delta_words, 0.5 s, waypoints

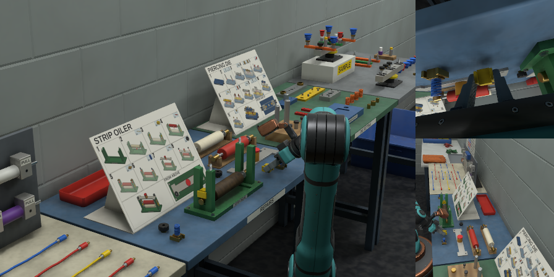R 219 869 2122, -63 67 40, -53 0 -85, 30. Base. Camera 1724, 0 34 94, 100 0 0

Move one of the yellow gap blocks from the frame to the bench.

R down 14 close 30
